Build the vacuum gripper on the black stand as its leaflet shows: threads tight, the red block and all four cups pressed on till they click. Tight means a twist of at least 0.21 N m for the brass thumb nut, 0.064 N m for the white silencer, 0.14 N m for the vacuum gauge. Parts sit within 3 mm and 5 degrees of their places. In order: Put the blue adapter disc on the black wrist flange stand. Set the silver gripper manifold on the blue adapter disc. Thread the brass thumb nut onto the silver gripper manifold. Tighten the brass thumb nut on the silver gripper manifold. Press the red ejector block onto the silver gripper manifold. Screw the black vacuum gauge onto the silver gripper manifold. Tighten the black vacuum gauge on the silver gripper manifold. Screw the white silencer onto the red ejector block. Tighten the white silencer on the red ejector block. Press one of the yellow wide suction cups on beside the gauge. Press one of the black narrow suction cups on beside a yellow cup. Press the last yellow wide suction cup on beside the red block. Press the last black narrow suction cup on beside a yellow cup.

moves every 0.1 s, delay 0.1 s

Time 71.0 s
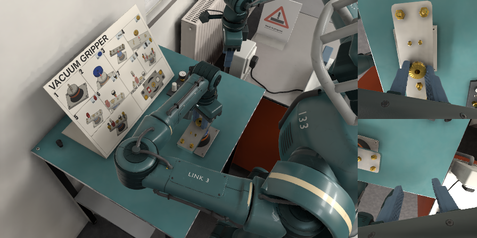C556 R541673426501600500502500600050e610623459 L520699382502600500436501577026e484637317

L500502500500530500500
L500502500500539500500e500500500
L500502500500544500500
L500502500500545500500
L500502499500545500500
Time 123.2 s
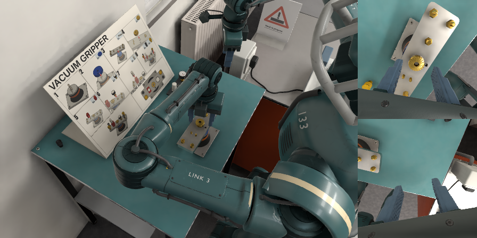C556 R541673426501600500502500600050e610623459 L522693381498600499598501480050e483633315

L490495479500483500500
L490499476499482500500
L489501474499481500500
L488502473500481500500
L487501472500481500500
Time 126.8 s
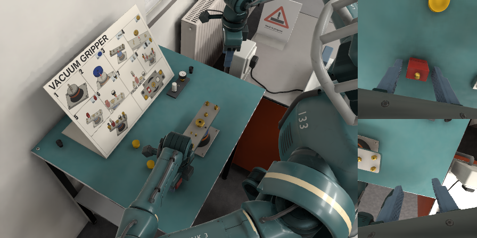C556 R541673426501600500502500600050e610622459 L503717342501600498555501583050e483644271

L500500500500500500460
L500500500500500500460
L500500500500500500461
hold
hold
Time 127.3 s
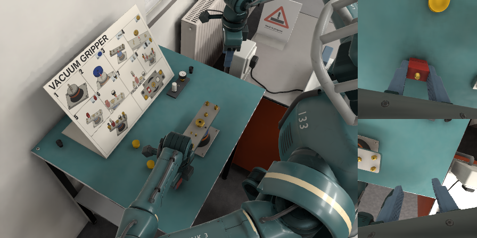C556 R541673426501600500502500600050e610622459 L503717343501600498555501583031e483644271

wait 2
L500496500
L500491499
L500484499
L500479499
L499475499
L499474500499498500500
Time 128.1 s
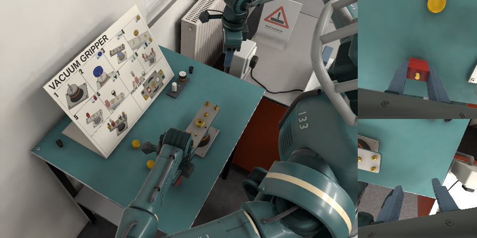C556 R541673426501600500502500600050e610622459 L503708342501600498555501583031e483641269

L500475502499494500500
L501477504500490500500
L502478505500486500500
L503480507500483500500e498487507
L502481507500482500500e499488510
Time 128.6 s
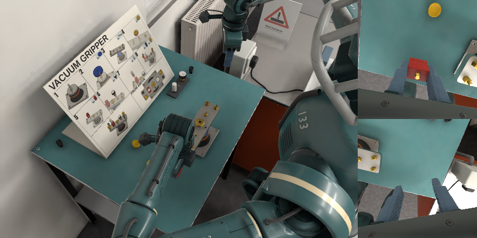C556 R541673426501600500502500600050e610622459 L503697344501600498540502592031e483635271

L502482507500482500500
L503485509500482500500
L504488511500482500500
L505494513500482500500
L506498515500482500500
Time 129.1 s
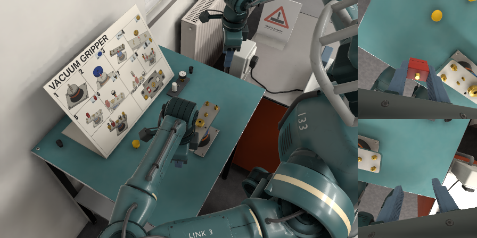C556 R541672426501600500502500600050e610623459 L505689349501600498503502600031e482632277

L507500515500482500500
L507500515500482500500
L507500516501482500500
L507500516501482500500
L507500516500482500500
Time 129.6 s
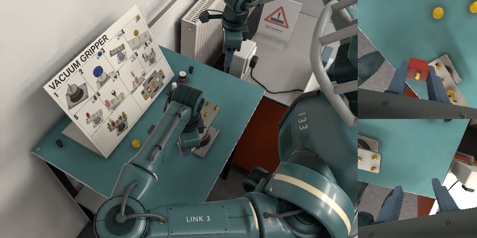C556 R541673426501600500502500600050e610623459 L508689357502600499469501595031e480631288

L507499515500482500500e500496520
L506499515500482500500e500494517
L506500515501482500500
L506501516500482500500
L506500516500482500500
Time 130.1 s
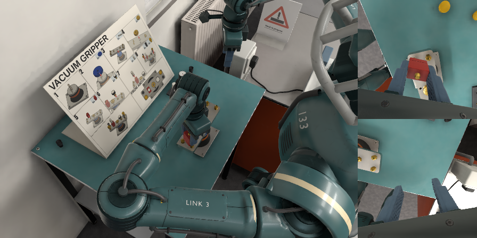C556 R541673426501600500502500600050e610622459 L512689365502600500439501579031e481629298

L506500516500482500500
L507500515501483500500
L505502512501485500500
L503505509500487500500
L502508505500490500500
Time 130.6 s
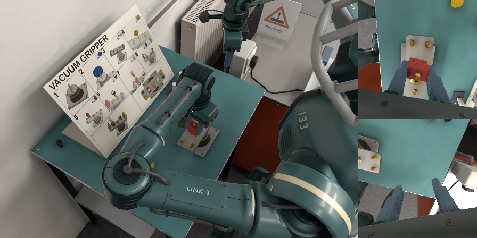C556 R541673426501600500502500600050e610622459 L515690371502600500418501557031e482629306

L501510502500494500500
L500509500500497500500
L500505500500498500500
L500502500
hold
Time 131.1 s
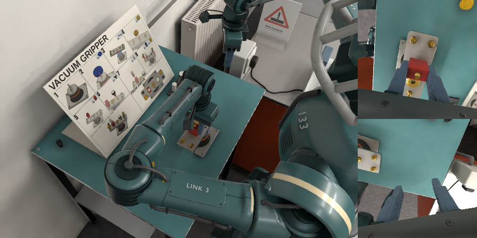C556 R541673426501600500502500600050e610622459 L515693372502600501414501551031e482631307

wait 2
L500500500
L500501500
L500503500
L500504500
L500505501
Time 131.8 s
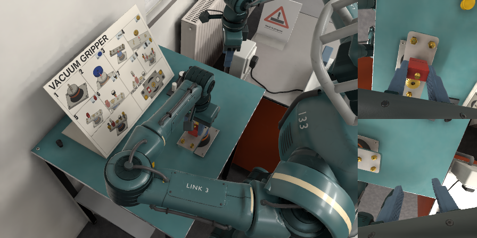C556 R541673426501600500502500600050e610622459 L515694372502600501414501552031e482632307

L500505500
L500504500e500498500
L500504500
L500503500
L500503500
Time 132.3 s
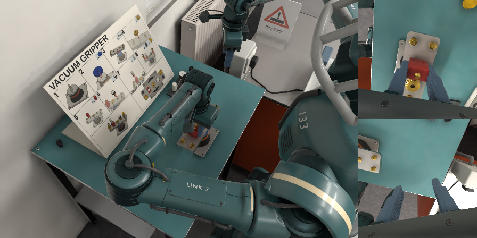C556 R541673426501600500502500600050e610622459 L515697372502600501414501552031e482632307

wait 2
L500502500
L499503500
L499504500
L500505499
L500506499
L500508499
hold
L500509499
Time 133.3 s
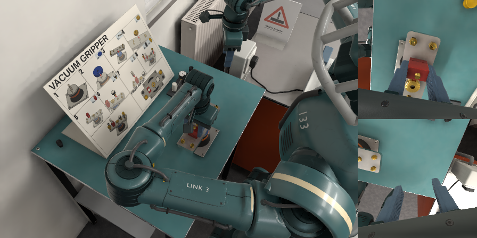C556 R541673426501600500502500600050e610622459 L515697372502600501414501552031e482632307

hold
hold
L500508499
L500506499
L500503499
L500501499
L500499499
L500498499
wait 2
L500498499500500500515
L500498499500500500513
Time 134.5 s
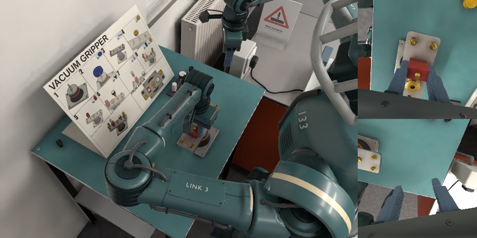C556 R541672426501600500502500600050e610622459 L515697372502600501414501552031e481632307

L500498499
hold
R499501501500500500496 L500498500
R497502502500501500500 L500494500500501500500
R494505503500502500500 L499487500500503500500
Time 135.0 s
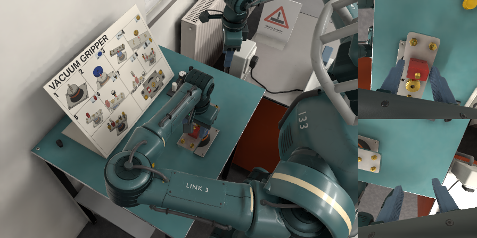C556 R540673426501600500502500600046e610622459 L515696372502600501414501552044e481632307

R490508505500503500500 L499480500500505500500
R486510507500504500500 L497478498500508500500
R482513510500505500500 L492480495499511500500
R479515511500506500500 L488484492499514500500
R478516511500507500500 L486490491500517500500
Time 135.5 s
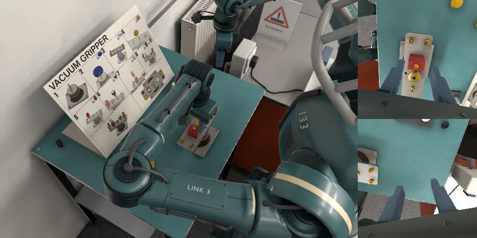C556 R533678430501600500509500600046e604625458 L513685370502600500423502564044e481627303

R477516511500507500500 L484493489500518500500
R477515512500506500500 L483493488500518500500e499497482
R477515512500506500500 L483493489500518500500
R478516511500507501500 L483492489500519500500
R478516511500507501500 L483492488500519500500
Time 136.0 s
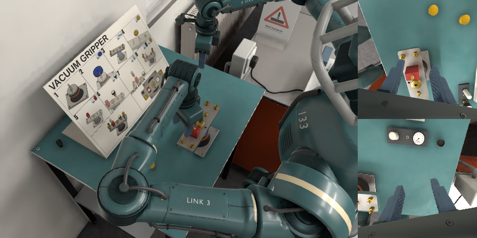C556 R520686436502600499522501598046e594630455 L504681365502600500449501586044e481627293

R477515512500506500500 L484493488500518500500
R478515512501506500500 L484493488500518500500
R481515510501506501500 L484494489500518500500
R485514508500505501500 L484494489500518501500
R488513506500504500500 L484494488500518501500
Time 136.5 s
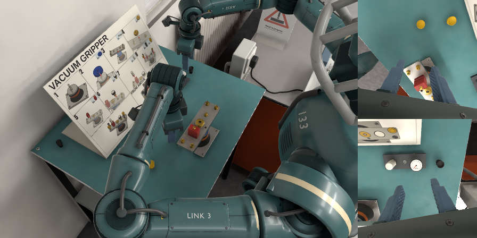C556 R508696443501600499534501594046e585634451 L494677359502600499485501599044e481628285

R492512504 L483493488500519500500
R496511501 L483493488500519500500e502499487
R499511500 L482493489500519500500e503496487
R500510500 L482493488500518500500e503498488
R500510500 L483493488500518500500
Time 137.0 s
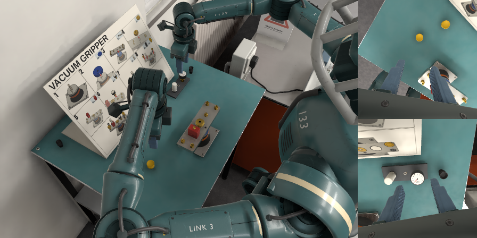C556 R506701444501600499535501594046e583638450 L486674353502600499517501599044e482628277

R500509500 L483493488500518500500
R501509499 L484494488500518500500
R500507500 L485494488500517500500
R500505501 L488495490500514501500
R500503500 L491496494500510501500
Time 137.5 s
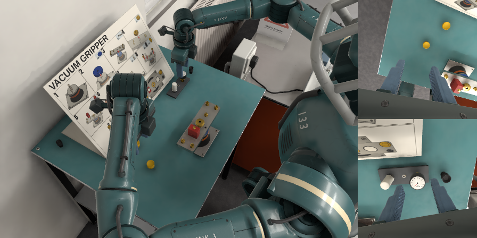C556 R506706444501600499535500594046e582640450 L478670347501600499547501588044e483628272

L495497497499506500500
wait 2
R500500500 L500500500
hold
R500501500
R500503500
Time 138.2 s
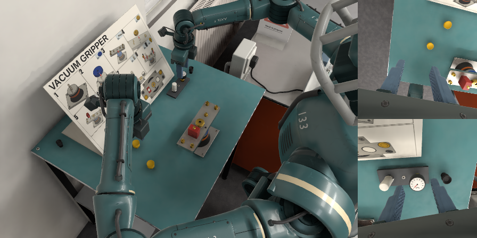C556 R506706444501600499535501594046e582640450 L476669346501600498554502584044e483628272

R500506500
R500510499
R499511499
R499511500
R500510501
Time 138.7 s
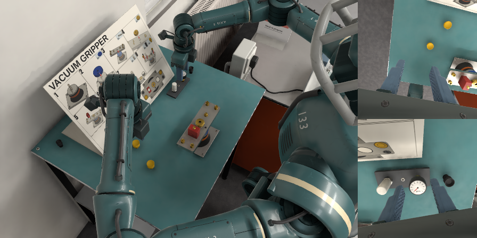C556 R506711444501600499535501594046e582642449 L476669346501600498554502584044e483628272

R500508501
R500504500
hold
hold
R500500500500501500495
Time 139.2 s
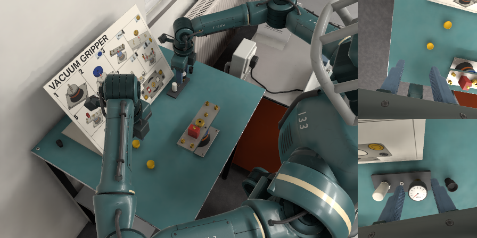C556 R506713444501600499535500594046e582643449 L476669346501600498554502584044e483628271

hold
hold
R500500500500500500495
hold
R500500500500499500495
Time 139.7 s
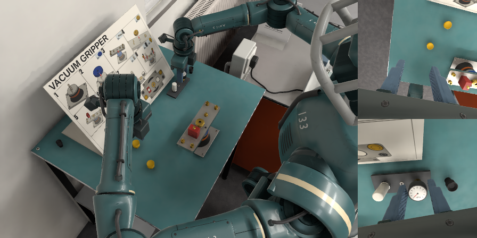C556 R506713444501600499536500593036e582643449 L476669346501600498554502584044e483628272

hold
R500500500500500500495
hold
R500500500500500500495
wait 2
R500499500
R500498500
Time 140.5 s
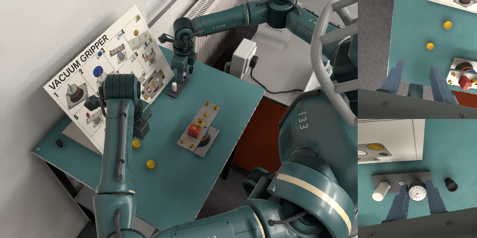C556 R506713444501600499535500594029e582643449 L476669346501600498554502584044e483628272

R500497500
R500497500
hold
R500499500
R500499500
hold
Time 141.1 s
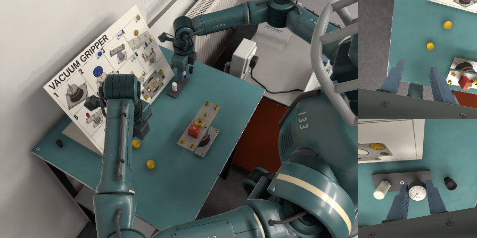C556 R506712444501600499535500594029e582643449 L476669346501600498554502584044e483628272

hold
hold
R500498500
R500495500
R500491500e502493501
R500487499500499500500e502491501
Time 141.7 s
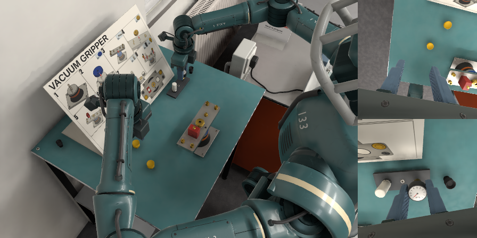C556 R506710444501600499535500594029e582641449 L476669346501600498554502584044e483629272

R502482495500496500500e503489503
R504476490500492500500e505487503
R506472485500487500500e505485503
R507468481500484500500e507482503
R507466478500482500500
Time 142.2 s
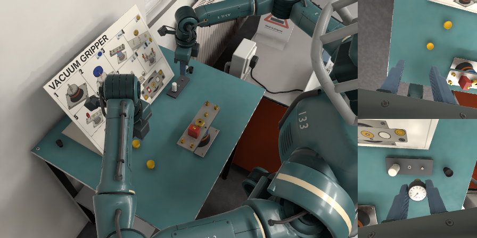C556 R508697437501600500518500598029e585634451 L476669346501600498554502584044e484628271

R507469477500482499500
R509476473500482499500
R511483468499482500500
R514490462499482500500
R515497458500482499500
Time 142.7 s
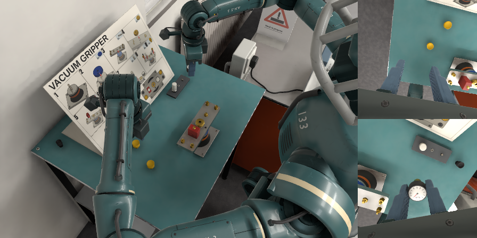C556 R515685418501600500480500598029e586628451 L476669346501600498554502584044e483628271

R515500455500482499500
R515500454500482500500
R515501456499483500500
R515502458499483500500
R512504466499485500500
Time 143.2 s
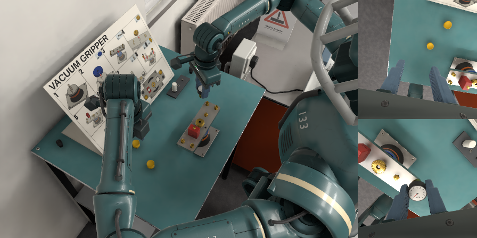C556 R523685396501600500452500588029e581627448 L476669346501600498554502584044e483628271

R508507476500489500500e491498493
R504509487500493499500e494501496
R502510495500496500500e497503498
R500509499e499505500
R500505500
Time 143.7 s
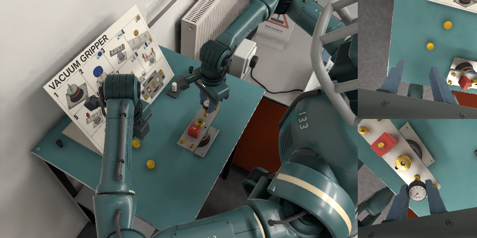C556 R526690389501600500441500581029e578628446 L476669346501600498554502584044e483628271

R500502500500500500500
hold
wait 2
R500501500
R500502500
R500502500
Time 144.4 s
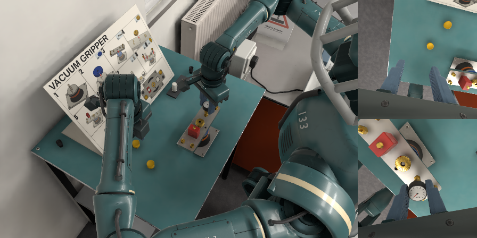C556 R526691389501600500441500581029e578629446 L476669346501600498554502584044e484628271

R499502500
R500503500
R500504500
R500504500
R500503500
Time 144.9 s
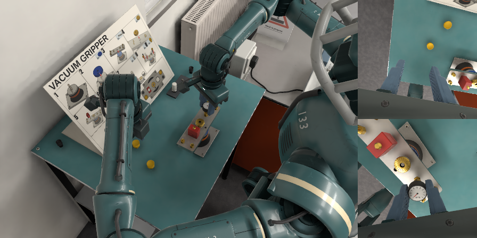C556 R526692389501600500441500581029e578630446 L476669346501600498554502584044e484628271

R500502500
R500502500
hold
hold
R500501500500509500500
R500501500500520500500
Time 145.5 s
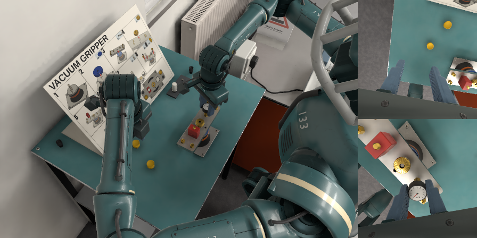C556 R526693389501600500443500582029e578630446 L476669346501600498554502584044e484628271

R500501501500532500500
R500501501500540500500
R500501501500545500500
R500501501500545500500e500495499
R500501501500545500500
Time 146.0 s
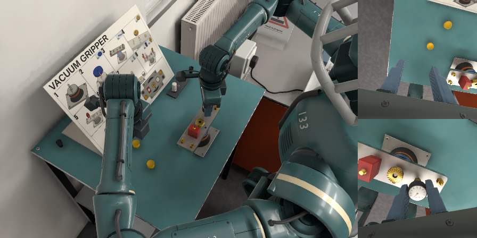C556 R525693390501600499515501599029e578629446 L476669346501600498554502584044e483628271

R500501501500545500500
R500501500500545500500
R500501500500546500500
R499501500500546500500
R499501500500545500500e499494498
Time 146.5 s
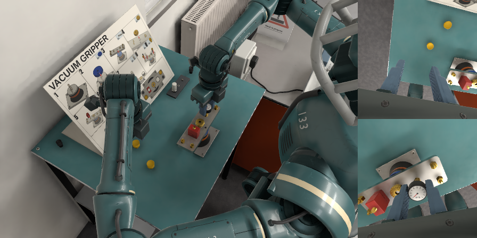C556 R525693392500600499585500553029e578628445 L476669346501600498554502584044e483628272

R499501500500545500500
R500501500500546500500
R500501500500545500500
R500501500500545500500
R499501500500545500500
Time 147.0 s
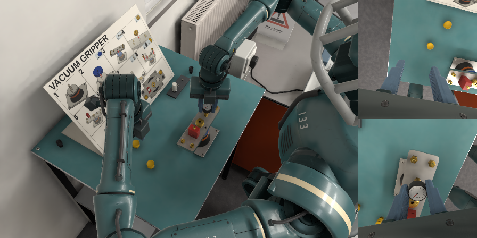C556 R526693394499600499596500472029e578626445 L476669346501600498554502584044e483628272

R499501500500546500500
R499501499500545500500e499494498
R499501499500545500500
R499501499500546500500
R499501500500545500500
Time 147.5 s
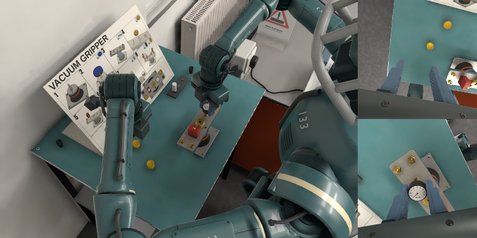C556 R528693393499600500541500409029e578623444 L476669346501600498554502584044e483628272

R499501500500545500500
R499502500500546500500e499493497
R499502500500545500500
R499502500500546500500
R499502500500546500500
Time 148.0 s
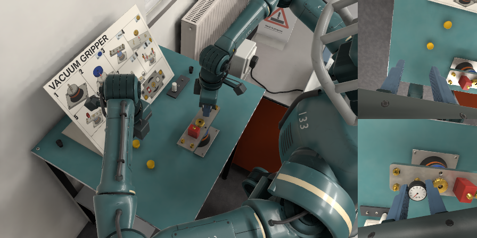C556 R529693392499600501467500406029e578620443 L476669346501600498554502584044e483628271

R499502500500545500500
R499502500500545500500
R499502501500545500500
R499502501500546500500
R499501501500545500500e499491496
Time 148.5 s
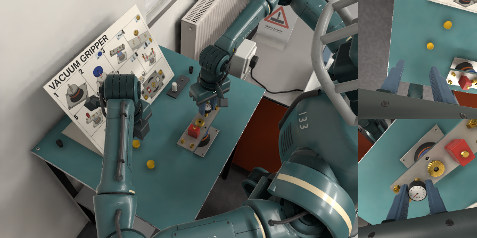C556 R529693390500600501404501471029e578618442 L476669346501600498554502584044e483628271

R499501501500546500500
R499501501500544500500
R499501501500536500500
R499501501500525500500
R499501500500514500500
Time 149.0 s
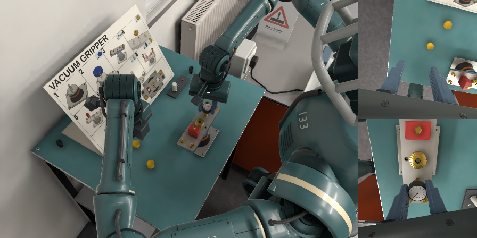C556 R527693389501600501408501540029e577614441 L476669346501600498554502584044e483628271

R499501500500505500500
hold
hold
R499502501500499500515
R499502501500499500511
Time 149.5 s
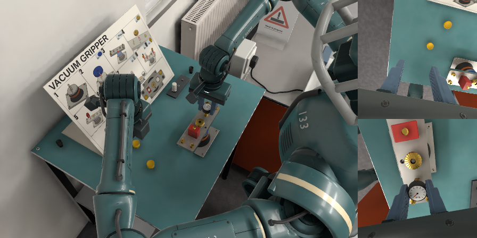C556 R527693389501600501410501544030e577614441 L476669346501600498554502584044e483628271

R500501500
R501499499500500500500
R501499499500494500500
R500500500500484500500
R500501500500471500500
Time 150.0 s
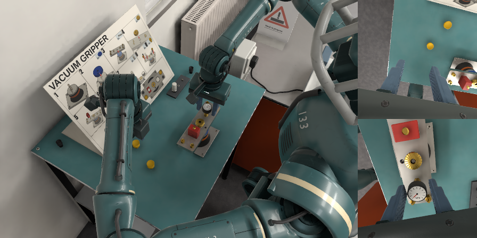C556 R527693389501600501407501538040e577614441 L476669346501600498554502584044e483628271

R500500500500459500500
R500500500500451500500
R500500500500449500500
R500500500500449500500
R500500500500448500500e500504501
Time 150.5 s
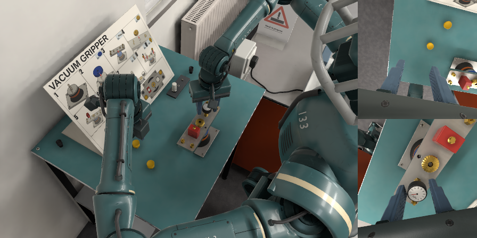C556 R529694390500600501409501459040e577619443 L476669346501600498554502584044e483628271

R500500500500448500500
R499500500500449500500
R500500501500449500500
R500500501500448500500
R500500500500448500500
